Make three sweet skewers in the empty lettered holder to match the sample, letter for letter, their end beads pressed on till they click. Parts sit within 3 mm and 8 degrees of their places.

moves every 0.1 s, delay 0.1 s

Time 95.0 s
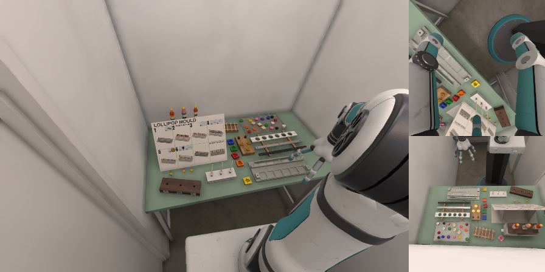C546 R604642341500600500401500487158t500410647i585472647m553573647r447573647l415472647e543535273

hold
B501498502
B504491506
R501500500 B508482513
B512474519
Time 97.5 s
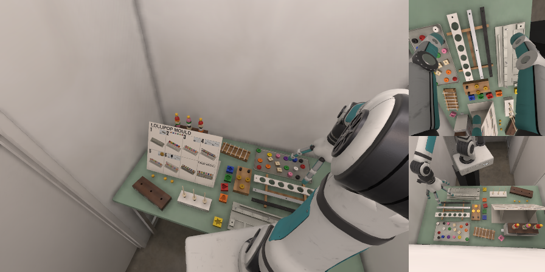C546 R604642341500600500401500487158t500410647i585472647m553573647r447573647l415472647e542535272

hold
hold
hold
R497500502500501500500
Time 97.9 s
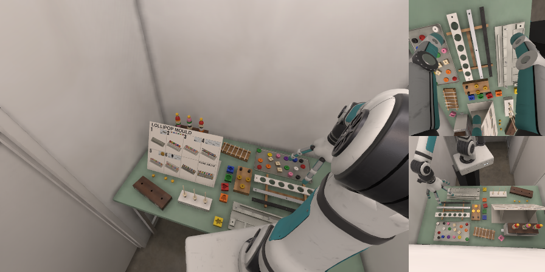C546 R604642341500600500401500487158t500410647i585472647m553573647r447573647l415472647e543535273

R491500505500502500500
R484499509500503500500
R477499513500505500500
R469500518500507500500
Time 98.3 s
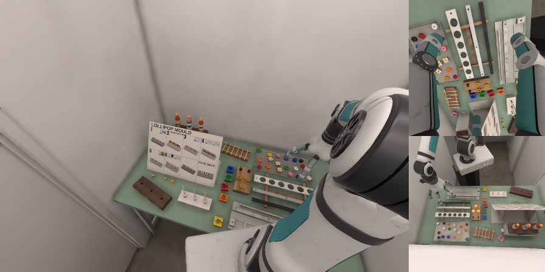C546 R598642345500600500400500492158t500410647i585472647m553573647r447573647l415472647e542535272

R462500523500509500500
R458500526500510500500
R456500527501511501500
R455500526501511501500
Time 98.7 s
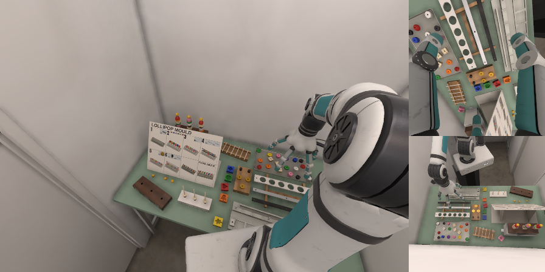C546 R580642356501600500400501506158t500410647i585472647m553573647r447573647l415472647e541535274

R455500526501511501500
R455501527500510501500
R456501528500510501500
R456500528501511501500
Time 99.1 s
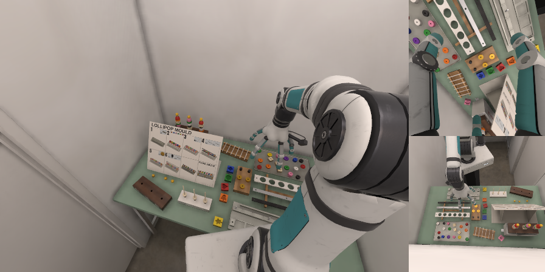C546 R561643368501600499402501522158t500410647i585472647m553573647r447573647l415472647e540536279

R456499528501511501500
R456499527500511501500
R456500527500511501500
R456500527501510500500
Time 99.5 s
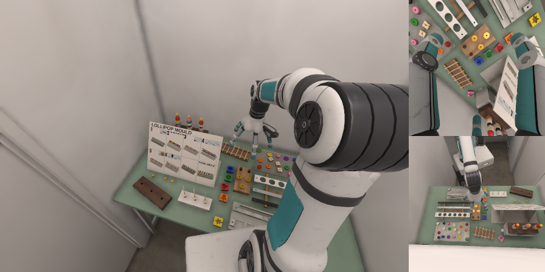C546 R542643380500600499408501538158t500410647i585472647m553573647r447573647l415472647e538537288

R455500527501510500500
R455500527501511501500
R456500527500511501500
R457500526500510501500
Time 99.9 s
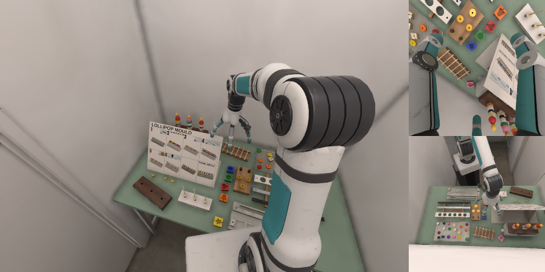C546 R522643392501600499415501552158t500410647i585472647m553573647r447573647l415472647e533541299

R457500526501510501500
R456499526501511501500
R456499525501511501500
R458500525501510501500
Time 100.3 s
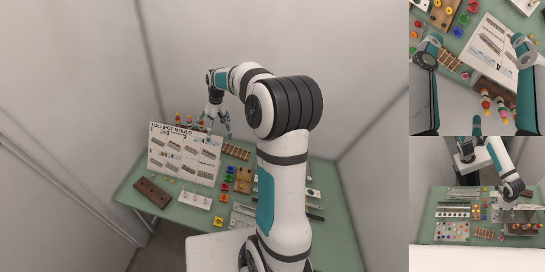C546 R503643404501600500424501565158t500410647i585472647m553573647r447573647l415472647e526548310

R462500523500509501500
R468500519500508501500
R475499515501506500500
R483499510501504500500
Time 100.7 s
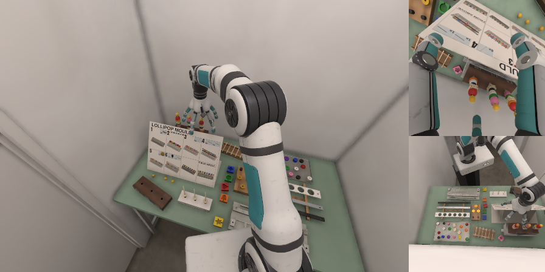C546 R489643413501600499433501574158t500410647i585472647m553573647r447573647l415472647e519555319

R490499505
R496499502500501501500
hold
hold
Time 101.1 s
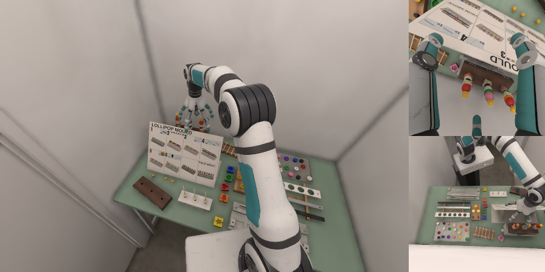C546 R485643415500600499434501575158t500410647i585472647m553573647r447573647l415472647e518557321

hold
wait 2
R503498498
hold
hold
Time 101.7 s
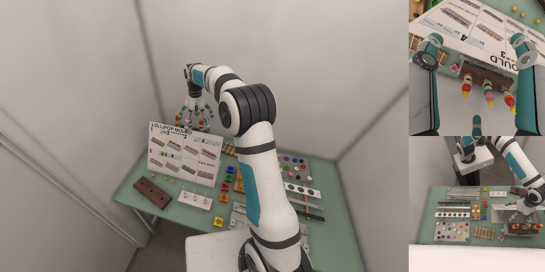C546 R486643414500600500434500575158t500410647i585472647m553573647r447573647l415472647e518557320

hold
R500499495t500502500i498501500m499499500r501499500l502501500
R499499489t500505500i495502500m497496500r503496500l505502500
R497498481t500508500i492503500m495493500r505493500l508503500
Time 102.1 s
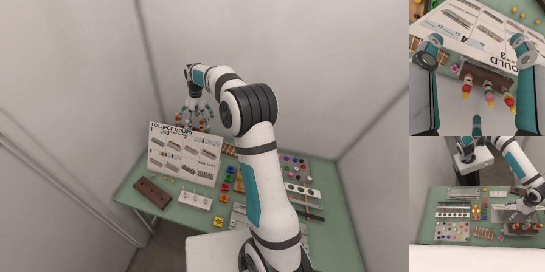C546 R485643412500600500434500575158t500412647i583473647m552571647r448571647l417473647e518556319

R496498474500501500500t500510500i491503500m494492500r506492500l509503500
R495498464t500510500i490503500m494492500r506492500l510503500
R493499457500501500500t500508500i490503500m494491500r506491500l510503500
R492500451500502500500t500506500i490503500m494491500r506491500l510503500
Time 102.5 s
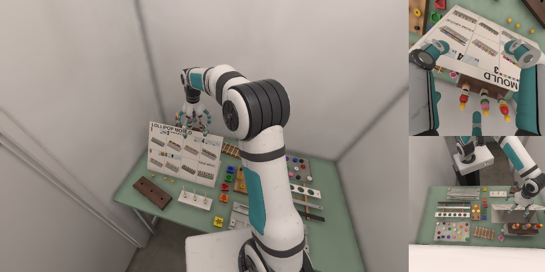C546 R482643398500600500435500576134t500425647i571477647m544561647r456561647l429477647e519548308

R491502448500502500500t500505500i490503500m494491500r506491500l510503500
R492506448500502500500t500506500i490503500m493491500r507491500l510503500
R492510450t500507500i490503500m493491500r507491500l510503500
R492517452499501500500t500508500i489503500m493491500r507491500l511503500
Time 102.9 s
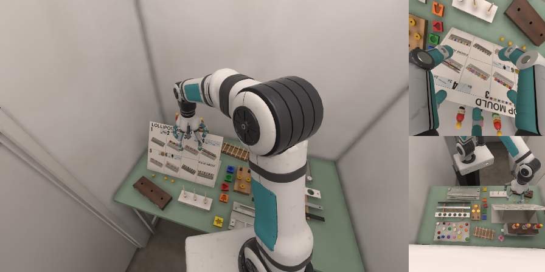C546 R478646377500600501437500578112t500432647i560481647m537550647r463550647l440481647e521541294

R492522454499502500500t500508500i489504500m493491500r507491500l511504500
R493527456t500508500i489504500m493491500r507491500l511504500
R495530459500502501500t500508500i489504500m493491500r507491500l511504500
R496532463t500508500i489504500m493490500r507490500l511504500
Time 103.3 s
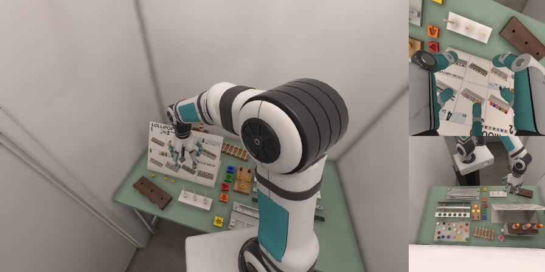C546 R474658358500600501440500580088t500442647i547485647m529540647r471540647l453485647e522539287

R496532468499501500500t500509500i489504500m493490500r507490500l511504500
R497528473499501500500t500510500i488504500m493490500r507490500l512504500
R498522479t500511500i488503500m493490500r507490500l512504500
R500514486t500512500i488503500m493490500r507490500l512504500
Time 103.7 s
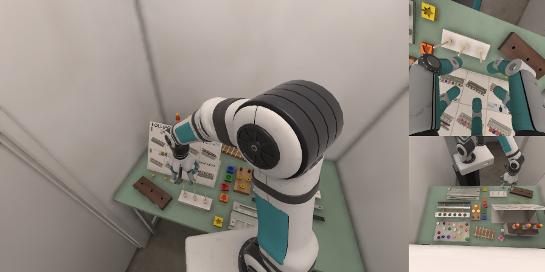C546 R473670347501600500441500581062t500453647i534489647m521529647r479529647l466489647e519539287

R500508491t500512499i494502499m496495499r504495499l506502499
R500503495t500512499i494502499m496495499r504495499l506502499
Rt500511500i496502500r503497500l504501500
Rt500511500i496501500m498497500r502497500
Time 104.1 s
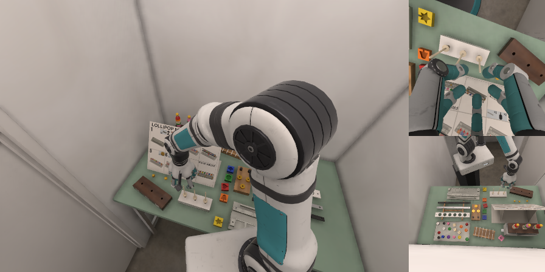C546 R472672345500600500441500580041t500468646i526491647m516522646r484522647l474492647e519539287

Rt500506497i489504495m493490495r507490495l511503495
Rt500501500i498501500m500499500r501498500l502500500
R501501500500501500500t500501501i497501501m499498501r502497501l503501501
R500504500t500502501i500500502m500500502r500500502l500500502
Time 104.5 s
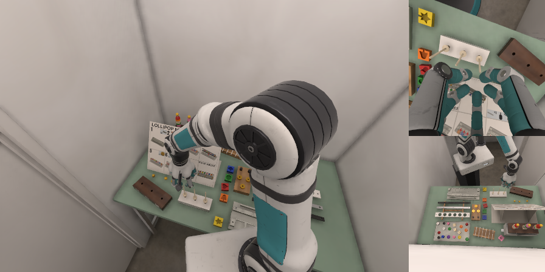C546 R472673345500600500441500581031t500473646i521493646m513518645r487518646l479493646e518539288

R498510499t500504500
R497515499t500505500l502501500
R497522499t500504500i499500500m499499500
R498528499500500501500t500503499i495502498m497496498r503495498l506502498
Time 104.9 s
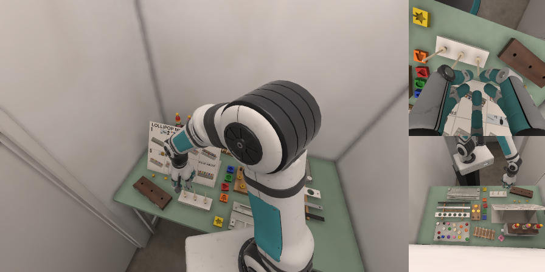C546 R471679345501600500441501581025t500478646i520494646m512516646r488517647l480494647e515542292

R499531499t500501500i500500501m500501500r500499500l501500500
R501532499t500502499i497501499m498498499r502497499l503501498
R501529499t500507497i491503495m494492496r506492495l510503495
R501523499t500500501i501500500m501501501r499502501l498499501
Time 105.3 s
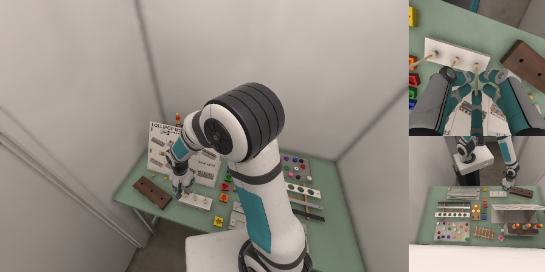C546 R470693344500600499441500581018t500481645i516495645m510514645r491513645l485495645e508547300

R501515499l496499502
R501509499i506498503
R501504499
hold
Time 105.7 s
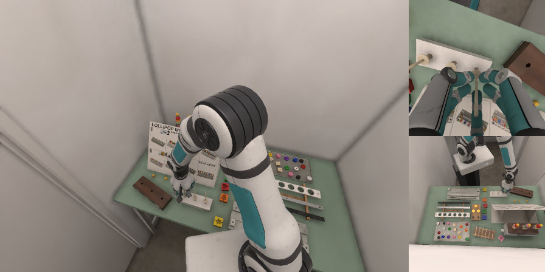C546 R470698344500600500441500581023t500480647i518494646m511516646r489516647l482494647e506549302

hold
Rt500502500r500499500l501500500
R501499500t500505500i496501500m498497500r503496500l504501500
Rt500506500m497496500l505501500
Rt500506500i495501500r503496500l505502500
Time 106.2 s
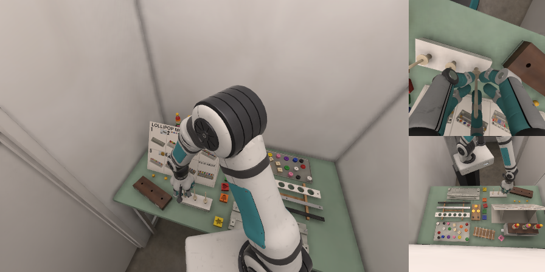C546 R470698345500600500441500581018t500484647i517495647m510515647r490514647l484495647e506549303

Rt500506500i495501500m497496500r503495500l505502500
Rt500506500i495501500m497496500r503495500l505502500
Rt500506500i495502500m497496500r504495500l505502500
Rt500507499i495502500m497496500r504495499l506502499
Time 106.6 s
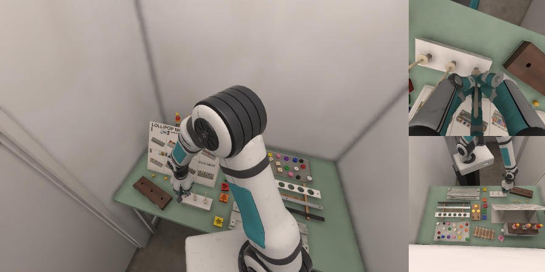C546 R470698345500600500441500581007t500490648i512496647m508511647r493510648l488496648e506549303

Ri494502500m497495500r505493502l508502501
Ri492502501m496494500l509502501
Rt500505498i491502500m495492500
Rt500510495i489503493m493491494r509488493l514504493
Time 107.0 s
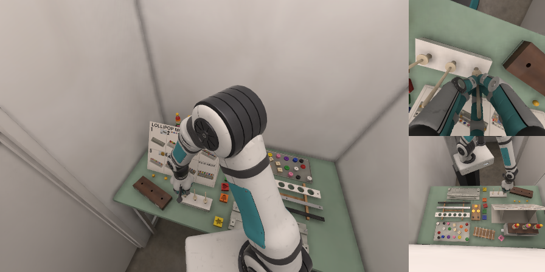C546 R470698345500600500441500581003t500491649i510497651m506509650r495509652l490497652e506549303

Rt500516491i481506485m490485487r513480487l523507486
Rt500518489i478507481m487482482r516477483l525508484
R501498499t500516491i481507486m489486487r512482488l519507489
R501496498
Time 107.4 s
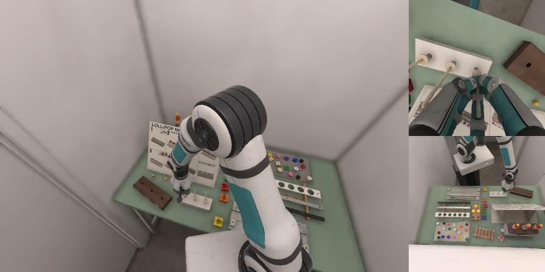C546 R470698345500600500441500581000t500492648i509497648m506506647r498506650l494498650e506549302

R501492498m488488489r510483489l519505489
R501487499t500516490
R501483500
R501481499
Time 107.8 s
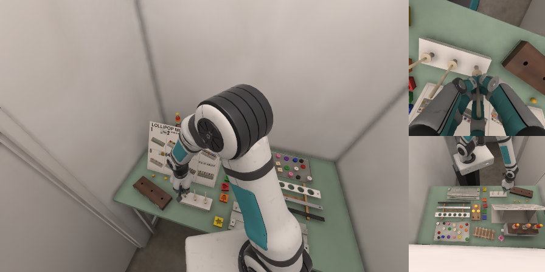C546 R470693345500600500441500581000t500492648i509497648m506506647r499506650l494498650e508547300

R501481499
R501483499
R501488499t501517490i482508487l519504489
R501492499
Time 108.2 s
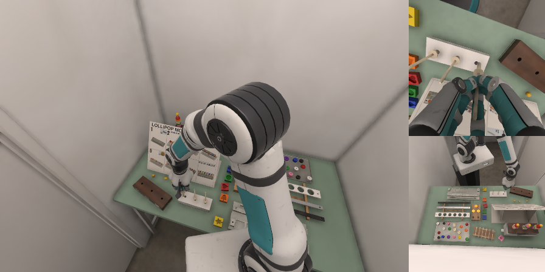C546 R470687345500600500441500581000t500492648i509497648m506506647r499506650l494498650e511544296

R501495499t501517490
Rt501517490l519503489
Rt502517490i482508488m489488490
Rt502517490
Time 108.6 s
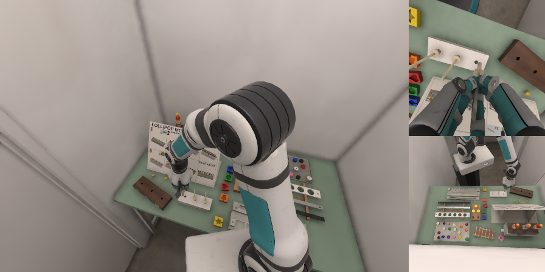C546 R470686344500600500441500581000t500492648i509497648m506506647r499506650l494498650e512544295

Rt502518489
R499500500t502518489r509482489l519502489
R495500501501500500500t502518489
R488499503501500499500t502518489
R481498505502500499500t502518489
R473498507502500499500t503518489
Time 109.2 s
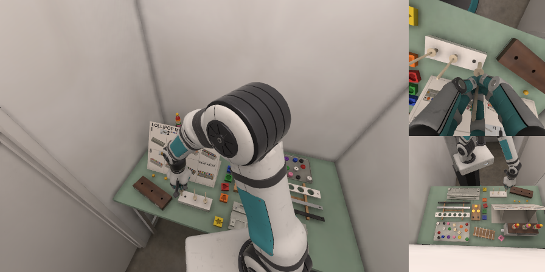C546 R466686346501600501441500581000t500492648i509497648m506506647r499506650l494498650e508545296

R466498509502500499500t503518489
R460498511503500498500t503518489
R457498511503500498500t503518489
R455497511503500498500t503518489l520502489
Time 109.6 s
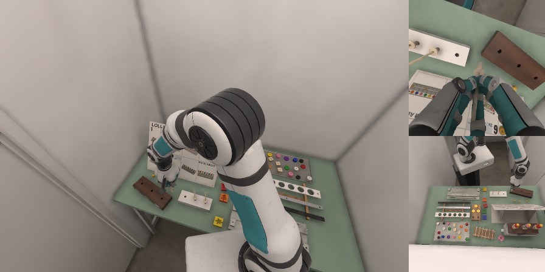C546 R451685350504600504441499581000t500492648i509497648m506506647r499506650l494498650e499551299

R454497511503500498500t503518489m490489491
R454498511504500498500t503518489
R455500512504500499500t503519489
R457502512503500499500t503519489
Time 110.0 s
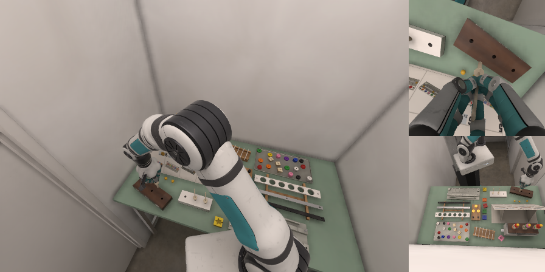C546 R431685356507599509441497581000t500492648i509498648m506506647r499506650l494498650e488559302

R460503511t503519488m490488490r510482488l520502488
R467504509501500500500t503519489i482507489m490489491r509482489
R474505507t503519489
R482504505t503518489
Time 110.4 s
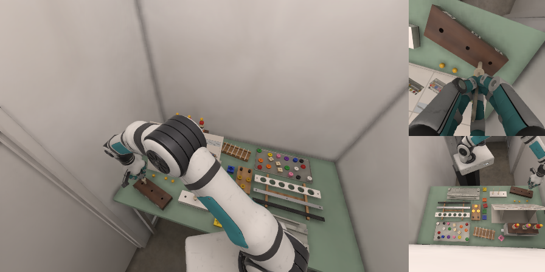C546 R415687360509599511441497581000t500492649i510498648m506506647r499506650l494498650e479570305

R489503503t503519488i482506488
R495501501t502519488
Rt502518488l520507487
Rt502518488r509482488
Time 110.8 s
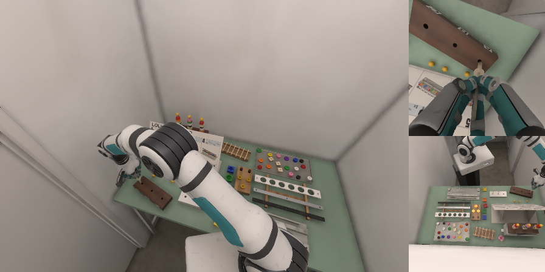C546 R410688362508599511441496581000t500492649i510498648m506506647r499506650l494498650e477573306

Rt502518488i482505489
Rt502518489
Rt502518489l521505487
R502500499t502518489m490489491
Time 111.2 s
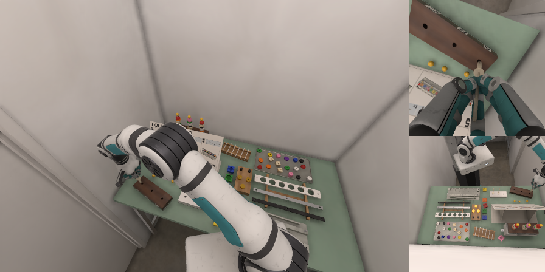C546 R410688362508599511441496581000t500492648i510498648m506506647r499506650l494499650e477573306

R502502499501500499500t503518489
R503504499t503518489
R502503498t503518489i482505489
R502502499t503518489l522505487
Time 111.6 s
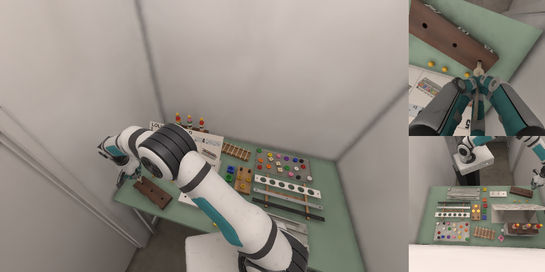C546 R410690362509599512441496581000t500492648i510498648m506506647r499506650l494498650e477574306

Rt502518489i482504489l520506487
Rt502518488
R501498499501500500500t502518489
Rt502518488r508481488
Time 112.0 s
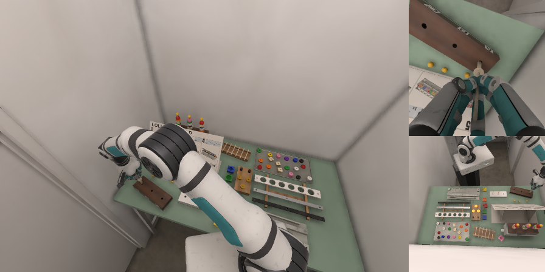C546 R410690362509599512441496581000t500492648i510498648m507506647r499506650l494499650e476574306

Rt502518489
Rt502518489
R501499499t502518489
R500499498t502518489
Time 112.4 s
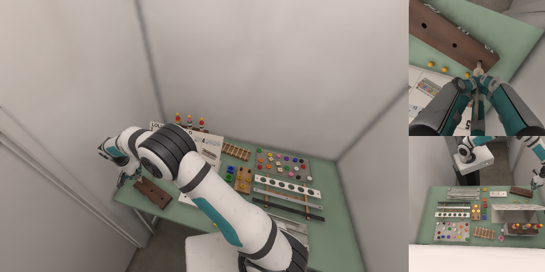C546 R410690362509599512441495581000t500492648i510498648m507506647r499506650l494499650e476574306

R499500498t502518489
Rt502518489
R501502499t502518489
R502503499t502518489m489490492
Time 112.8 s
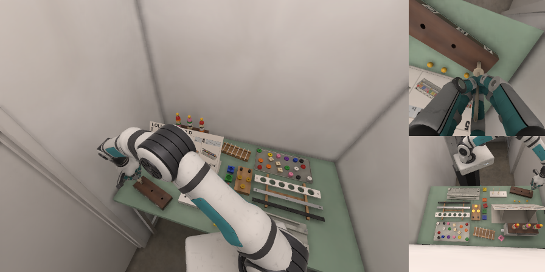C546 R410691362509599513441495581000t500492648i510498648m507506647r499506650l494499650e476574306

R502504499t502518489
R501503499t502518489
R501502499t502518489i482504489
Rt502518489m488490491r508480488
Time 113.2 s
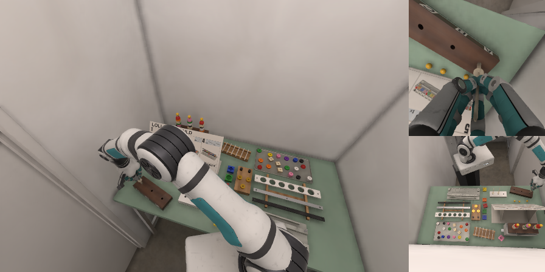C546 R410693362509599513441495581000t500492648i510498648m507506647r499506650l494499650e476575306

Rt502518489
Rt503518489
Rt503518489
R501500499t503518489
R501502499t503518489
R501505500t503518489
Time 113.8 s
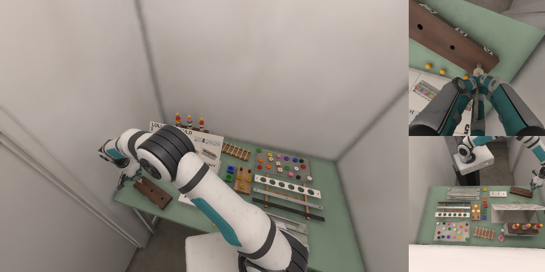C546 R410693362509599513441495581000t500492648i510498648m507506647r499506650l494498650e475575306

R501507500t503518489
R502507500t503518489
R501504500t503518489
R501501499t503518489m488491491
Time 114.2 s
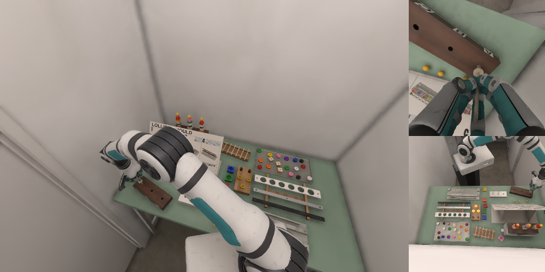C546 R410696362510599512441495581000t500492648i510498648m507506647r499506650l494498650e475577307

Rt503519488m488490491r508479487l521506487
Rt503521487i479504487m487488490r510477485l523507485
R501500499t503522485i477505485m486487488r511475483l526508482
Rt503521486i478505486r512477484l525508483
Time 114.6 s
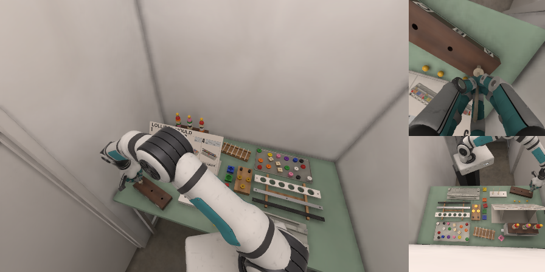C546 R410697362509599513441495581000t500492648i510498648m507506647r499506650l494498650e474577307

Rt501510495i490502495m494494496r505489495l512504494
Rt500499500i501500500m501500500r499500500l499500500
Rm500501500r499501500l499499498
Rt500499499r499501499l498499497
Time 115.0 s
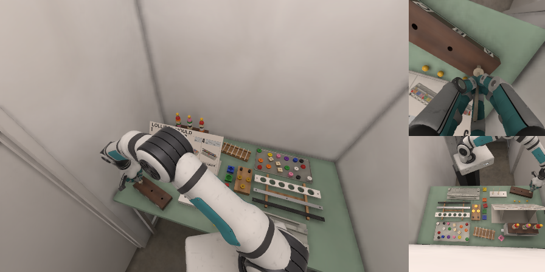C546 R410697362509599513441495581001t500491649i511497649m508507648r499507650l493498650e474577307

Rt500500499i500500499m500501499r498502497
Rt500499500i501500500m500502500r497504498l497500499
Rt500495499i505498499m503505499r495507496l494498499
Rt500491499i507497499m504507500r492509496l492497500
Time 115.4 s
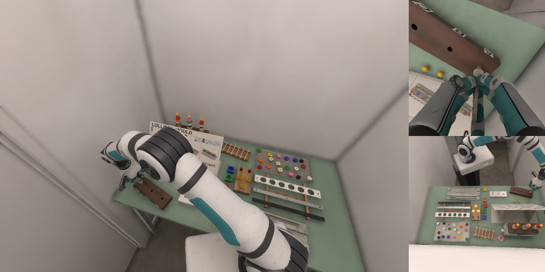C546 R410697362509599512441495581005t500489648i512497648m508508647r496509648l491497647e474577307

Rt500491498i508497498m505509499r492508498l491497499
Rt500494499m503507500r494505501
Ri503499500m501503500r497502502
hold
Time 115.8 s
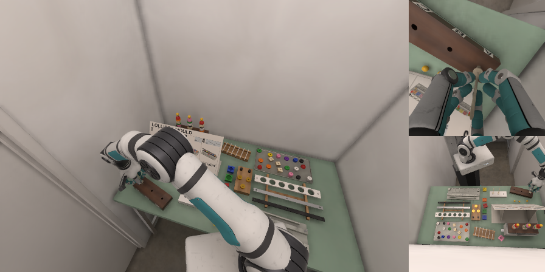C546 R410697362509599512441495581024t500480646i519494646m512516646r489517646l483495646e474577307

R501496499
R501492499i499500500
R501485499
R501479499
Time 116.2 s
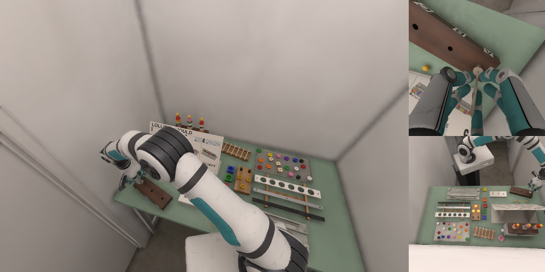C546 R410695362509599513441495581024t500480646i520494647m512516647r488517647l481494646e475576306

R502471499
R502465498
R512465495499500500500
R525470492
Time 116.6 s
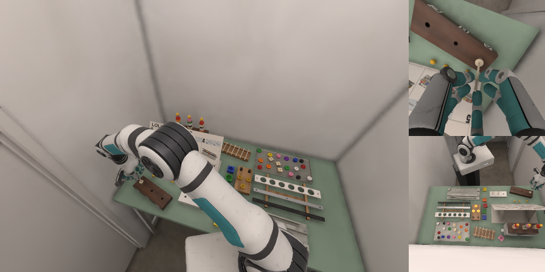C546 R410682362509599513441495581024t500480646i519494647m512516647r488517647l481494646e480568304

R538481489498500501500
R545492487497500502500
R549498487
R549498486498500501500
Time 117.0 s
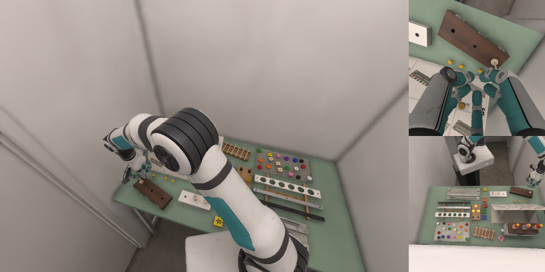C546 R426676357507599510441496581024t500480646i519494647m512516647r488517647l481494646e492555299

R549499485497500502500
R548499485
R548499485498500501500
R549499485497500501500
